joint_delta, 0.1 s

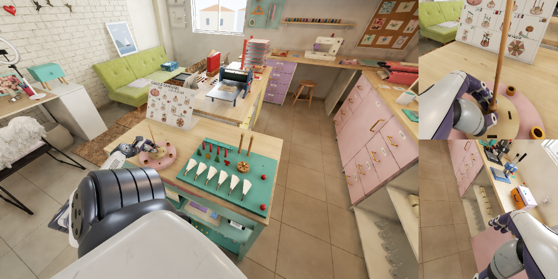R joints 102 40 -82 118 -112 102 -90, 514 -137 423, 0 0 -100, 96 -29 0, 96, tips 15 -12 123, 21 106 124, 4 106 125, -13 107 122, -28 104 102. L joints -34 36 53 69 87 -32 5, 258 765 66, 63 -16 -76, -32 -95 -6, 9, tips 16 -34 124, 24 -58 125, 6 -57 125, -10 -43 56, -22 -41 51. Torso joints 822. Head 51 42. Camera 103 65 720, 47 58 -67, 77 -63 0

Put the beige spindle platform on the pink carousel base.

L500500500500500500500505t500503500i500497500m500497500r500501500l501500500
